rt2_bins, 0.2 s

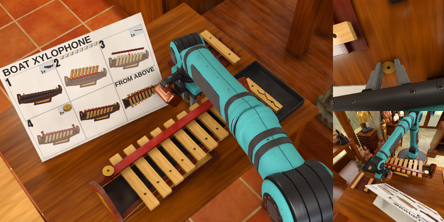R 867 -113 14, 0 0 -100, -99 -14 0, 27. Camera 160 292 1140, 52 -24 -82, -49 -87 -5

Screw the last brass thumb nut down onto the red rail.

0 128 128 132 128 128 128 203
